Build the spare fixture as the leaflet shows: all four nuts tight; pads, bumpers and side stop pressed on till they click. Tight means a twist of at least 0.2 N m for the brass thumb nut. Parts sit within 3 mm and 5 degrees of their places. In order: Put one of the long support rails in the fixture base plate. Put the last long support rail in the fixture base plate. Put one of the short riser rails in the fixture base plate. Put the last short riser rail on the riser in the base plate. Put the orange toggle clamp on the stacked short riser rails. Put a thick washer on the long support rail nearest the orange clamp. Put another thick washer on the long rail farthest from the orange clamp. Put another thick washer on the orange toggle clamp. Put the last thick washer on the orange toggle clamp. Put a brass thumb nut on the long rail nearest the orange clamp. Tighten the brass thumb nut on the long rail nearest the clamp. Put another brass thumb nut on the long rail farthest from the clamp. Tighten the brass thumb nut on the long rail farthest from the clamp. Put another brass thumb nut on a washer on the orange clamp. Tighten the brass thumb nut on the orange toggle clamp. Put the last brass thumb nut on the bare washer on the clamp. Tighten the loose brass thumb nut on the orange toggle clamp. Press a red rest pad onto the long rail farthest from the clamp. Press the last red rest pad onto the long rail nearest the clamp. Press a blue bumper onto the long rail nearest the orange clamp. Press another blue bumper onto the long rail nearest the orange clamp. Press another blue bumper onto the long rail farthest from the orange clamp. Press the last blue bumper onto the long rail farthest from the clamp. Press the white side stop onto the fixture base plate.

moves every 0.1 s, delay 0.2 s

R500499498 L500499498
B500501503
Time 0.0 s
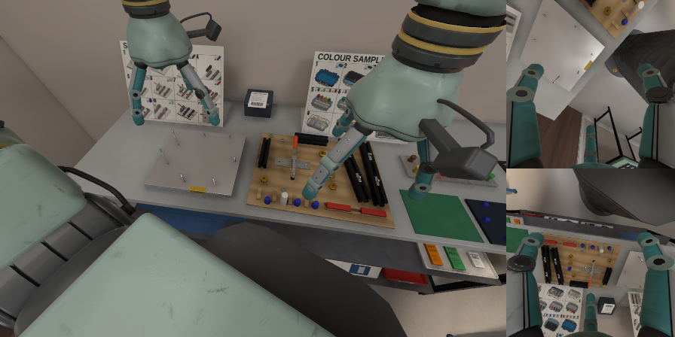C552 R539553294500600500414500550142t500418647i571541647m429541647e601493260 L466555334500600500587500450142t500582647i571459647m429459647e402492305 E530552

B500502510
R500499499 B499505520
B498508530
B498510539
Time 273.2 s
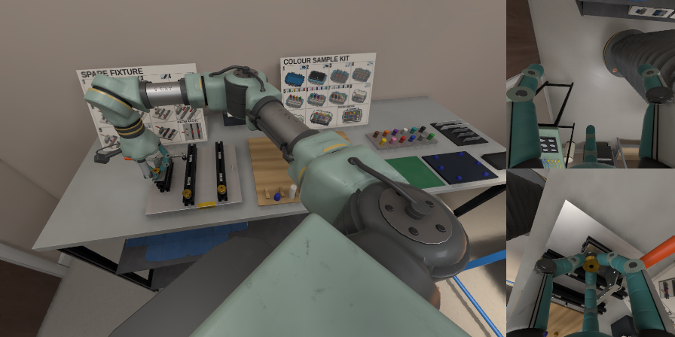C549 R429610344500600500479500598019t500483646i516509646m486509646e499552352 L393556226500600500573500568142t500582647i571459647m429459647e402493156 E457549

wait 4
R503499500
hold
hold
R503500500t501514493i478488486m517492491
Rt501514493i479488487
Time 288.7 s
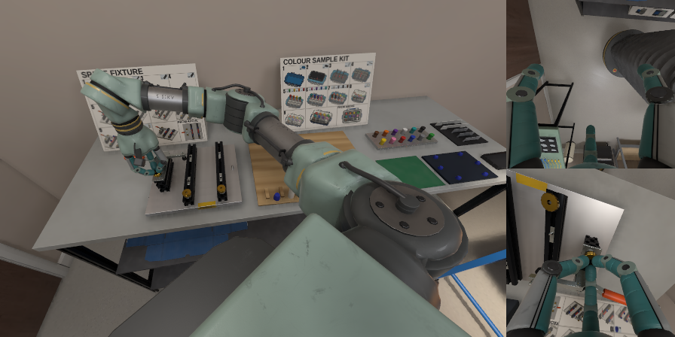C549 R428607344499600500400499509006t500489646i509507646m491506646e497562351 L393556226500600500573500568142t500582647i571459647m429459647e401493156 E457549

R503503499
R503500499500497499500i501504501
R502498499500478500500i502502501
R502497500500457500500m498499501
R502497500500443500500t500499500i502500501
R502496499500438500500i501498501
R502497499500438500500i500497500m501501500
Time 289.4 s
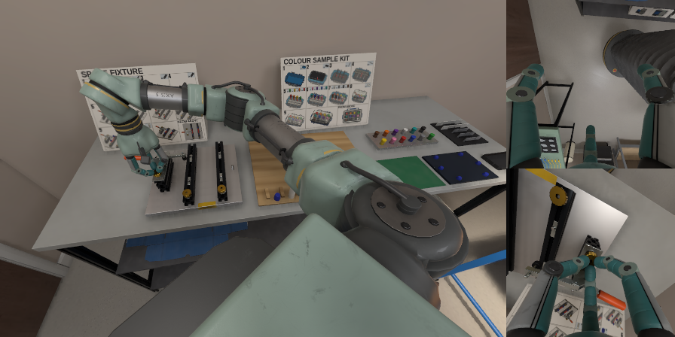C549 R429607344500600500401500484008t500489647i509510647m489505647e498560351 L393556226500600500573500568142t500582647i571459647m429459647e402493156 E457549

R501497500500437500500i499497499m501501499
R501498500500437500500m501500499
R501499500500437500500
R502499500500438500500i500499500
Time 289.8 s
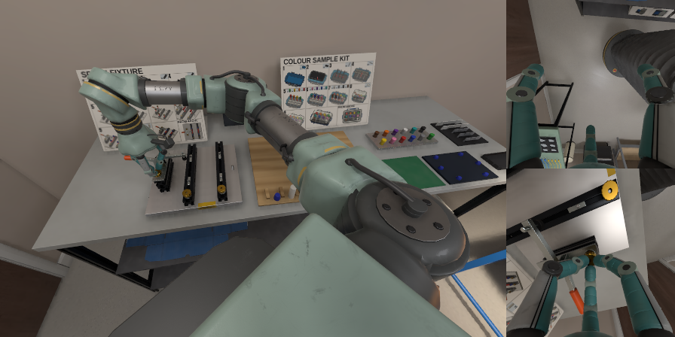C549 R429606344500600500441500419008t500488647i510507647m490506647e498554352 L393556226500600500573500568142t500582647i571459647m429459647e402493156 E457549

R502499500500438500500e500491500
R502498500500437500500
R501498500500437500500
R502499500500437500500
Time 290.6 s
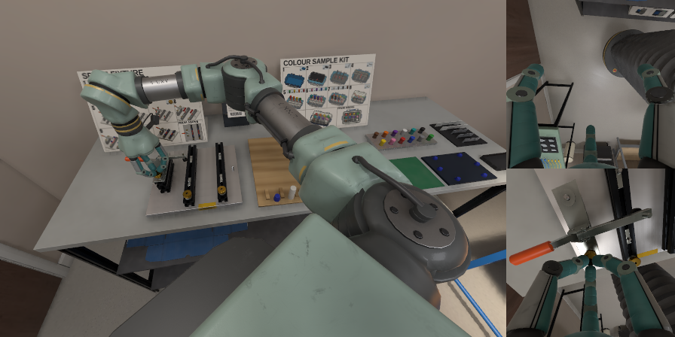C549 R428607344500600500588500452007t500488647i510506647m490506647e499545352 L393557226500600500573500568142t500582647i571459647m429459647e401494156 E457549

R501498500499438500500e499495498
R501499500500437501500
R502499499500437501500
R502498500500437500500
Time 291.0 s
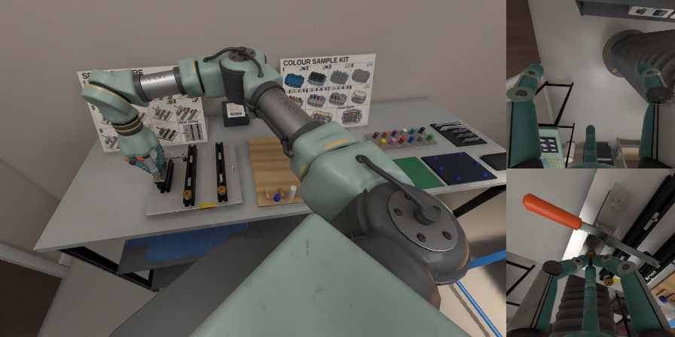C549 R428607344500600500596500528007t500488647i510506647m490506647e499541351 L393556226500600500573500568142t500582647i571459647m429459647e402493156 E457549

R502498500500437500500
R501498500500437500500
R501499499500437500500
R502499499500437500500
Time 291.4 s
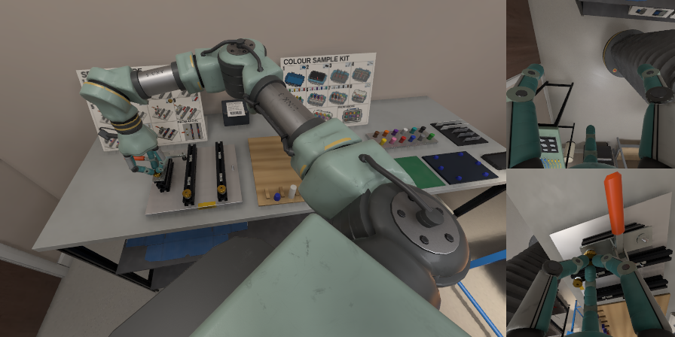C549 R429606344500600500546500589007t500488647i510506647m490506647e498537351 L393556226500600500573500568142t500582647i571459647m429459647e402493156 E457549

R502499499500437500500
R502499500500437500500
R502499500500441500500
R501498500500460500500
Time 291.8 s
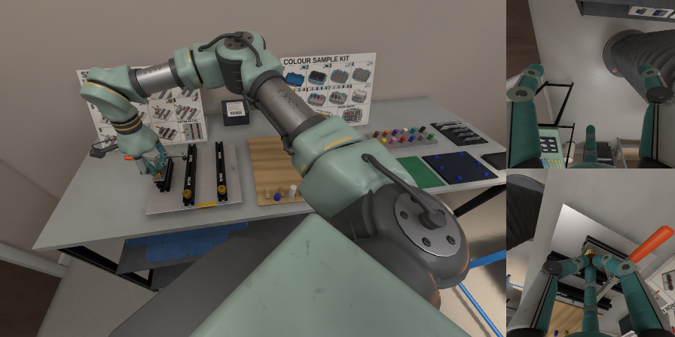C549 R429606344500600500469500595007t500488647i510506647m490506647e498534350 L393556226500600500573500568142t500582647i571459647m429459647e402493156 E457549

R501498500500480500500
hold
R502499500
hold
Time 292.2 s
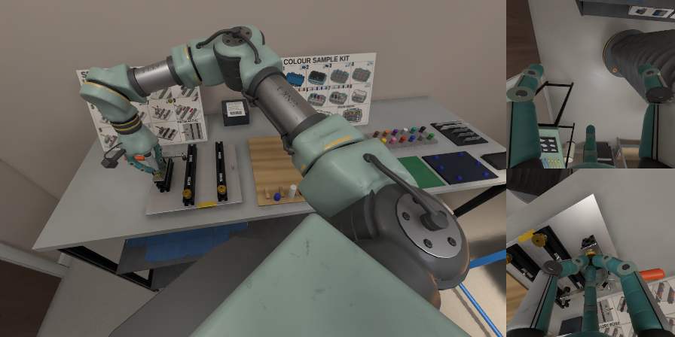C549 R429606344500600500430500572007t500488647i510506647m490506647e498533350 L393556226500600500573500568142t500582647i571459647m429459647e402493156 E457549

hold
R502502500
R502504500
R501507500
R501507500499504500500
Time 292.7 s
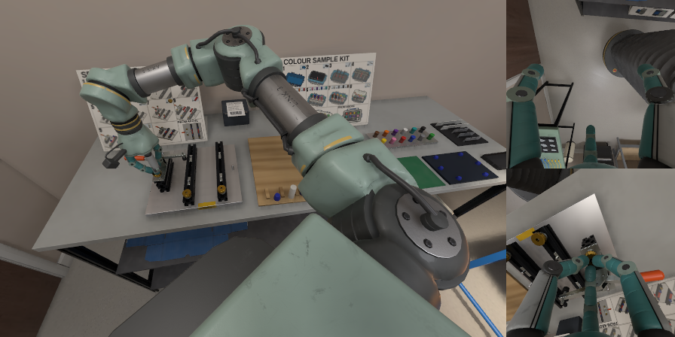C549 R429607344500600500430500571007t500488647i510506647m490506647e498534350 L393556226500600500573500568142t500582647i571459647m429459647e402493156 E457549

R502507499499523500500
R502507499499543500500m500501501
R502507499500557500500i501502501m500501501e499514502
R502507499499562499500
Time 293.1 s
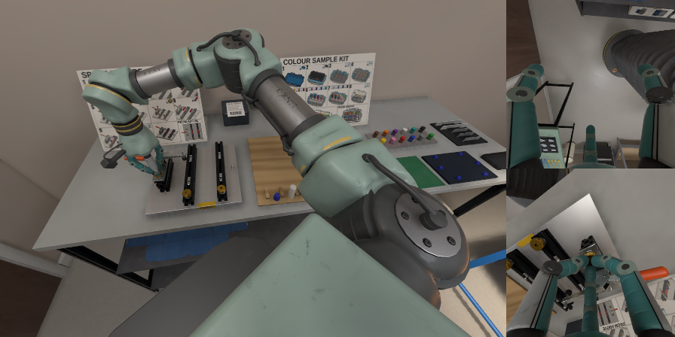C549 R428607344499600500442499581007t500488647i510504646m490505646e497535350 L393556226500600500573500568142t500582647i571459647m429459647e401493156 E457549

R502507499499564499500i501503501
R502507500499564500500
R502507500500564500500
R502507500500563500500i501504502m499501502
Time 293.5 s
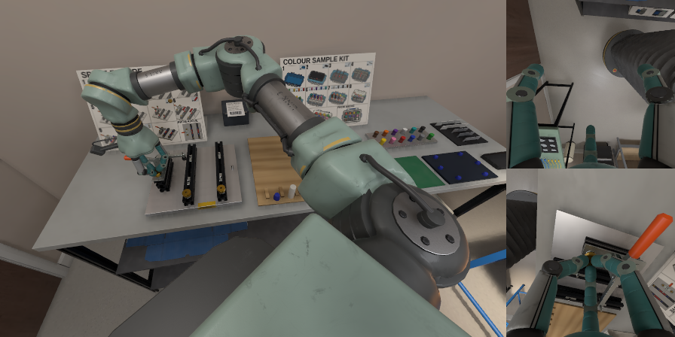C549 R428607344500600500525500597007t500488647i510504646m490506646e498538351 L393556226500600500573500568142t500582647i571459647m429459647e401493156 E457549

R502507500499563500500
R502507500499564500500
R502507500499564500500i501504502
R502507500500564500500e498517501
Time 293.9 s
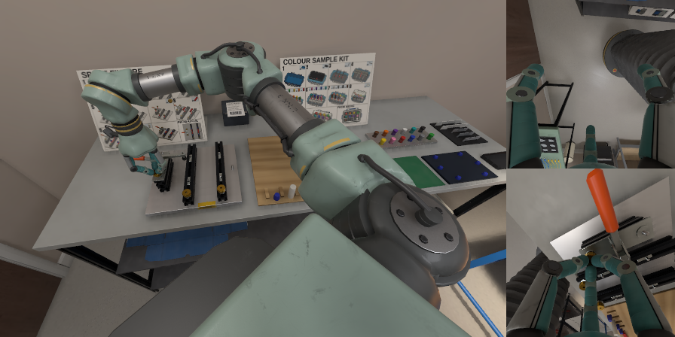C549 R428607344499600500581500559007t500488647i510505646m491506646e498540352 L393556226500600500573500568142t500582647i571459647m429459647e401493157 E457549

R502507500500564500500i501505502e498518501
R502507500500564500500m498500502e499518501
R503507500499563500500e498518501
R503508499499563500500
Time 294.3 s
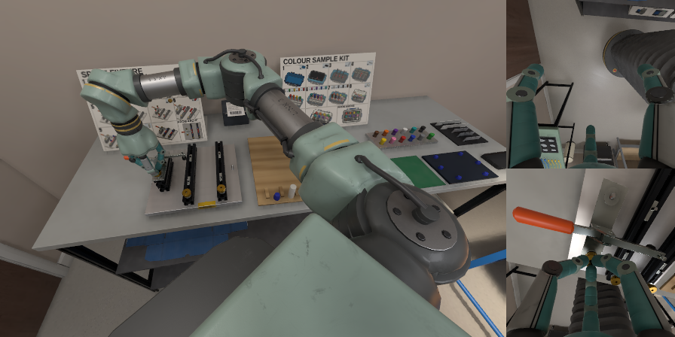C549 R428607344500600501596501473007t500488647i510505646m491506646e498544352 L393555226500600500573500568142t500582647i571459647m429459647e401493156 E457549

R503508499499564499500
R503508499500564499500i500505502m497500502
R503508500500564499500i500506502
R502508500500563500500m496500502
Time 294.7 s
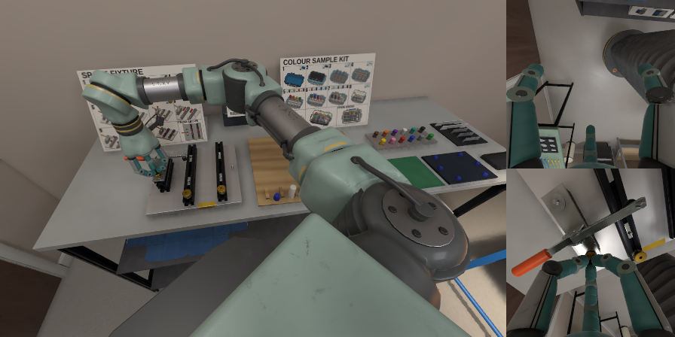C549 R428607344500600500548500412006t500488647i510504646m491505646e498549352 L393556226500600500573500568142t500582647i571459647m429459647e401493156 E457549

R502508500500563500500m496501502
R502508499500564499500i501507502
R502508499499564499500i501507502
R502508499499564499500m496501502
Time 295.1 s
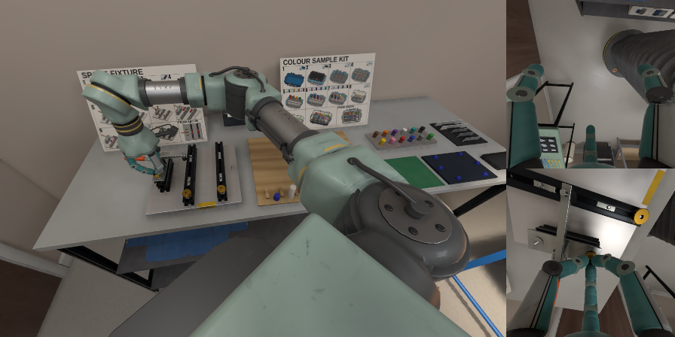C549 R428607344499600500481500402006t500488647i510505646m491505647e498552353 L393556226500600500573500568142t500582647i571459647m429459647e401493156 E457549

R502508499500563499500e498521497
R502508499500563499500i501508502m495501502e497523496
R502508500500564499500
R502507500500560499500
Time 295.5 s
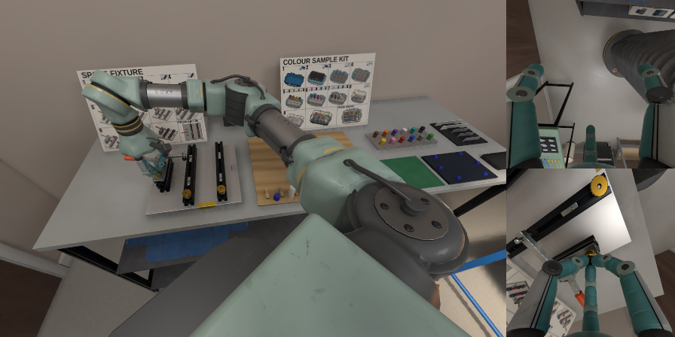C549 R428607344500600500411500454006t500488647i509505646m491505646e498559352 L393556226500600500573500568142t500582647i571459647m429459647e401493156 E457549

R502507500500542499500
Ri502508503
hold
Ri502509503
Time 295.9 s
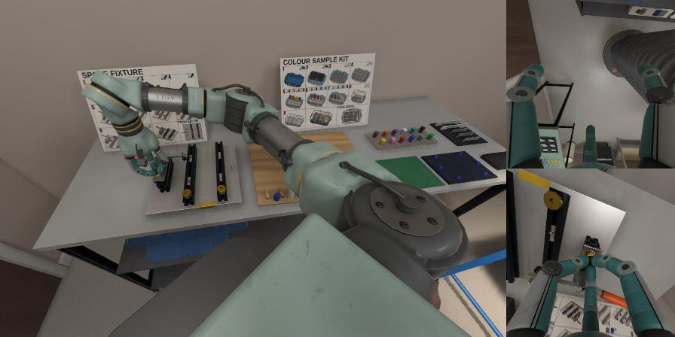C549 R428608344500600500400500508006t500488647i509505646m490505646e497563351 L393556226500600500573500568142t500582647i571459647m429459647e401493157 E457549

Ri503509503m495501503
hold
R502503500
R502500500499497500500
R502499500500479500500i504508503m495501503
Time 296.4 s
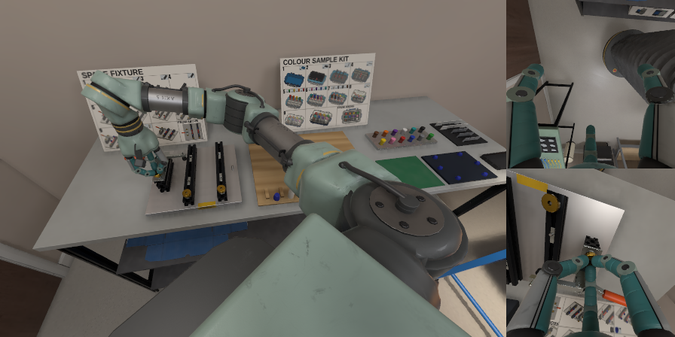C549 R428608344500600500400500508007t500488647i509505646m490506646e497563351 L393556226500600500573500568142t500582647i571459647m429459647e401493157 E457549

R502498500500458500500
R501498500500443500500i504504502m496502502
R501498499500438500500i503503501
R501498499500437500500i500495499m499503501
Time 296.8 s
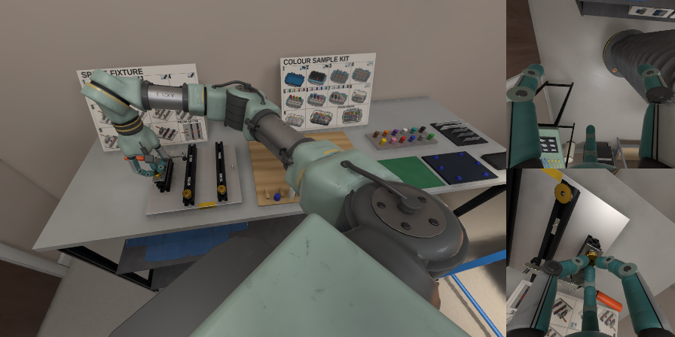C549 R429607344500600500406500467012t500488647i511513649m487505648e498559351 L393556226500600500573500568142t500582647i571459647m429459647e402493156 E457549

R502497500500437500500i498493498m502500499
R502498500500437500500i498493498m503499498
R502498500500437500500m503499498
R502498500500437500500e499491500
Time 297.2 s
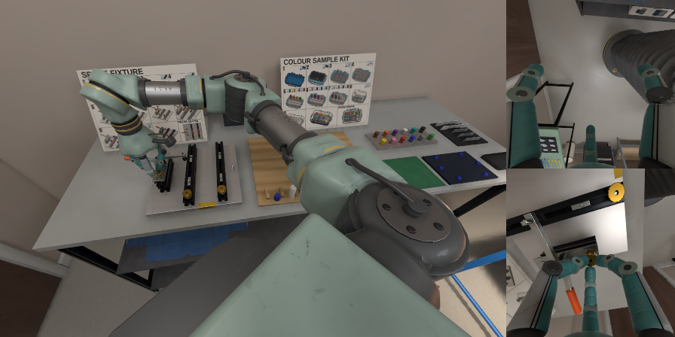C549 R429607344501600500458500409010t500488647i511507647m488506648e498553352 L393556226500600500573500568142t500582647i571459647m429459647e402493156 E457549

R502499500500437500500
R501499500500437500500
R501499500500437500500
R501498500500437501500
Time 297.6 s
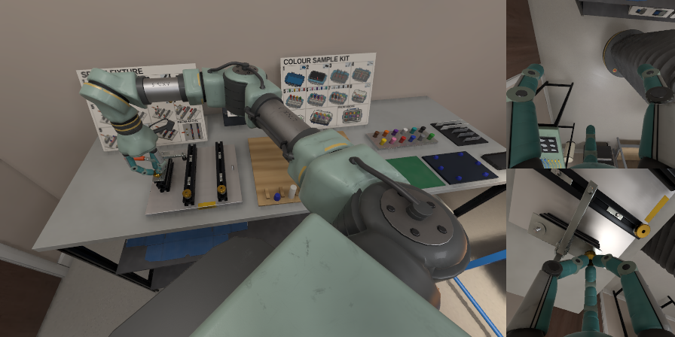C549 R429607344501600500536500407008t500488647i510506647m489506647e499549352 L393556226500600500573500568142t500582647i571459647m429459647e402493156 E457549

R502499500500438501500
R502499500500438500500
R502499500500437500500
R502498499500437500500
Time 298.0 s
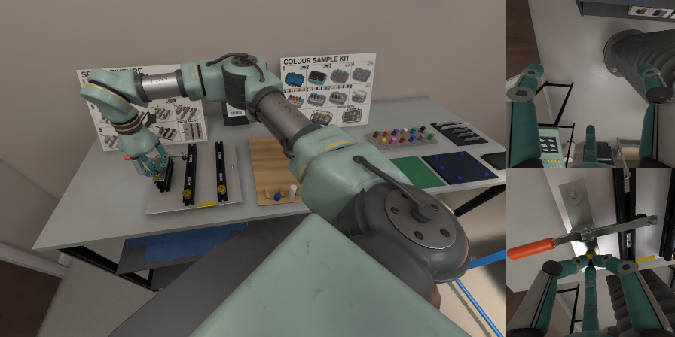C549 R428607344500600501592500460008t500488647i510506647m489506647e499544352 L393556226500600500573500568142t500582647i571459647m429459647e402493156 E457549

R502498500500437500500
R502499500500437500500
R501499500500437500500
R501499499499438500500
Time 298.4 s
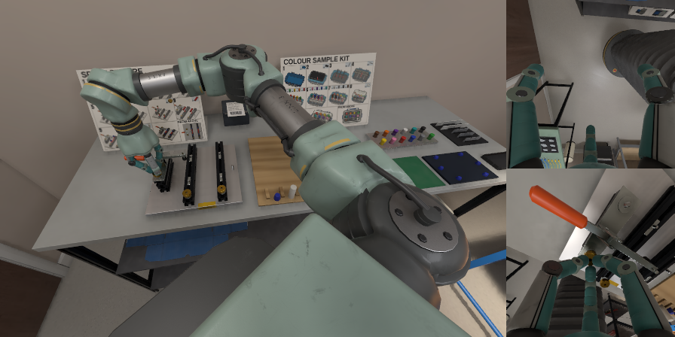C549 R429606344500600501592500538008t500488647i510506647m489506647e499540351 L393556226500600500573500568142t500582647i571459647m429459647e402493156 E457549

R501498500500438500500
R502498500500437500500e499498499
R502499500500437500500
R502499500500437500500
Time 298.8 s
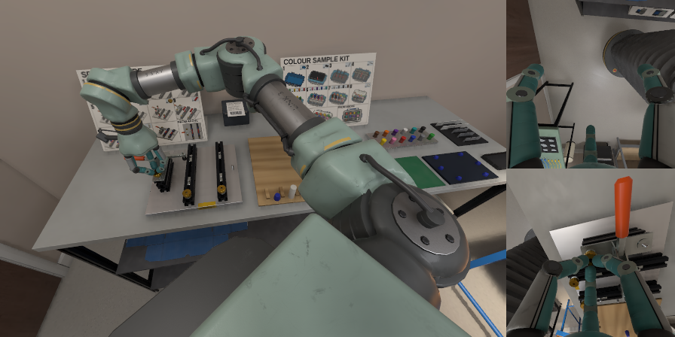C549 R429606344500600500538500593008t500488647i510506647m489506647e498537351 L393556226500600500573500568142t500582647i571459647m429459647e402493156 E457549

R501499500500437500500
R501499499500437500500
R501499499500441500500
R502499499499459500500
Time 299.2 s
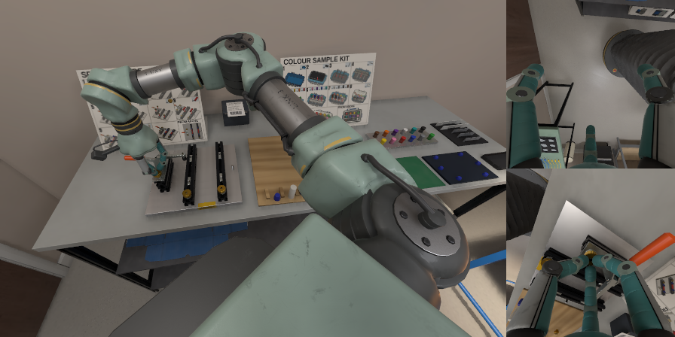C549 R429607344500600500460500592008t500488647i510506647m489506647e498535350 L393556226500600500573500568142t500582647i571459647m429459647e402493156 E457549

hold
hold
hold
hold
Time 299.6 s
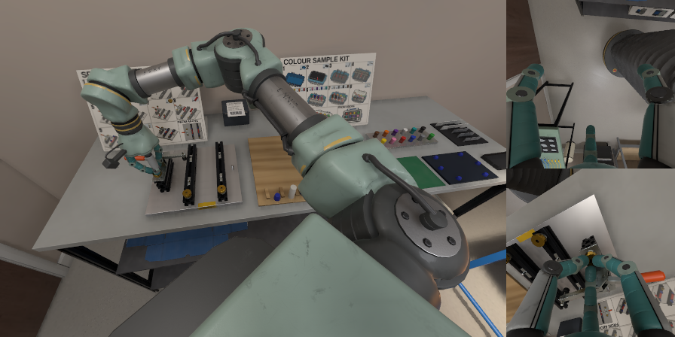C549 R429607344500600499430500572008t500488647i510506647m489506647e498534350 L393556226500600500573500568142t500582647i571459647m429459647e402493156 E457549

R501501500
R501503500501500500500
R501506500
R502507500500503500500
R502507500500522500500m501500500
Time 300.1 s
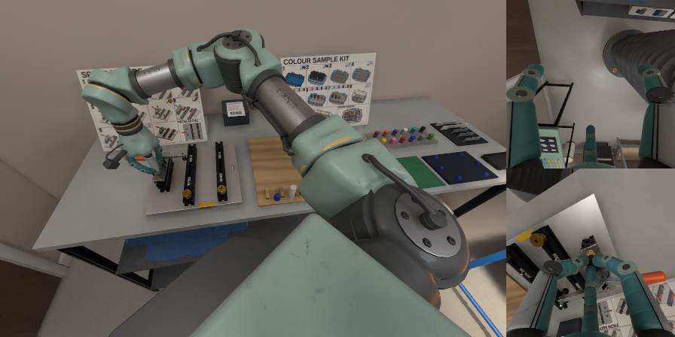C549 R428607344500600500430500572008t500488647i510505646m489506647e498535350 L393556226500600500573500568142t500582647i571459647m429459647e402493156 E457549

R502507499500543500500
R502507499499558500500
R502507499499562500500i500502501
R502507499499563500500t500502499
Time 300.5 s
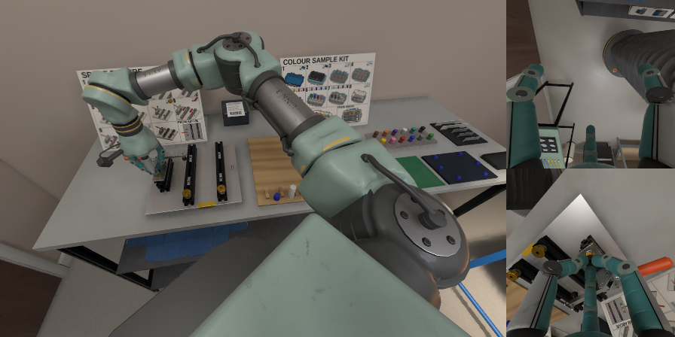C549 R428607344499600501466499594008t500488647i510505646m490506646e497536351 L393556226500600500573500568142t500582647i571459647m429459647e401493156 E457549

R502507499499564500500m501500501
R502507499499564500500
R502507500499564500500e499516502
R502507500499563500500i499502501e499517502
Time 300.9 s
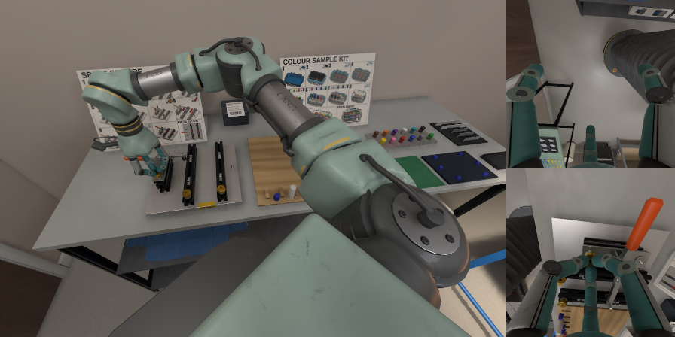C549 R428607344499600500535500594008t500488647i510505646m490506646e498538351 L393556226500600500573500568142t500582647i571459647m429459647e401493156 E457549

R502507500500563500500i499502501e500518502
R502507500500564500500e498515501
R502507500500564500500e499515501
R502507500499564500500i499503501
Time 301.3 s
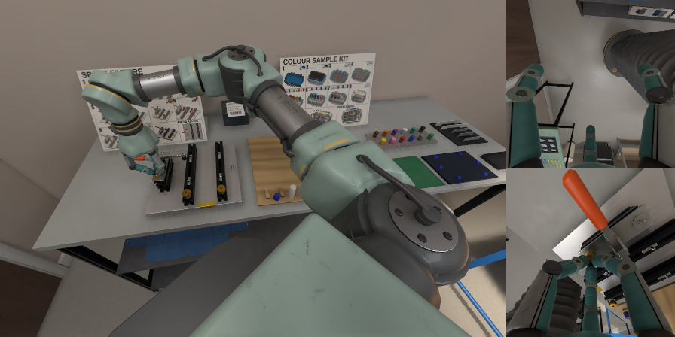C549 R428607344500600501595500532007t500489646i510505647m490506646e498542352 L393556226500600500573500568142t500582647i571459647m429459647e401493156 E457549

R502508500499564500500t500499501m500499501
R502508500499564500500m500498501
R502508500500563500500
R502508500500563499500
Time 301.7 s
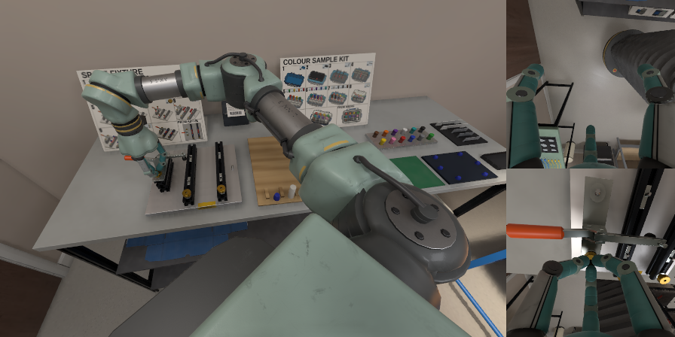C549 R428607344500600500589500454007t500489647i510505647m491506647e498546352 L393556226500600500573500568142t500582647i571459647m429459647e401493156 E457549

R502508500500564499500
R502508500500564500500
R503508500500564500500
R503508500500563500500i499504500e498522499
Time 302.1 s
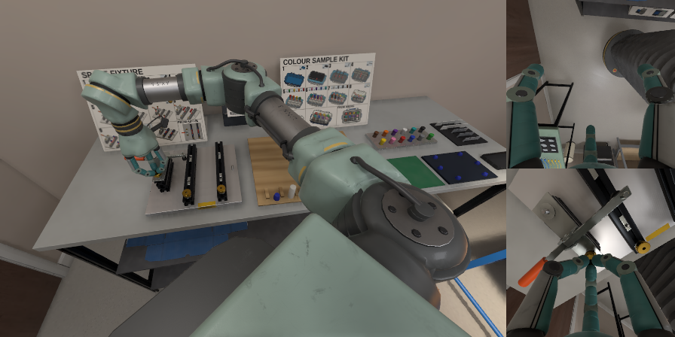C549 R428607344500600500529500404007t500489647i510505647m491506647e498549353 L393556226500600500573500568142t500582647i571459647m429459647e401493156 E457549

R502508500499564499500t500500499m499498500
R502508500499564499500
R503508500499564499500
R503508500500564500500m498499501
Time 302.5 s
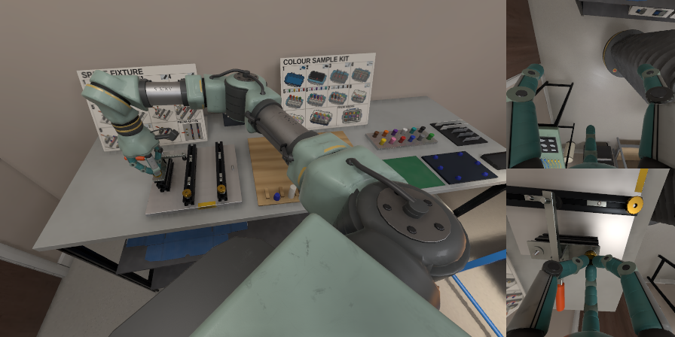C549 R428607344499600500461500408006t500488646i509507646m491506646e498554352 L393556226500600500573500568142t500582647i571459647m429459647e401493156 E457549

R503507500500564500500
R503507500500564499500t500500501m497499501
R503507499499560499500i501502502
R503507499499541499500t500500501i501501502
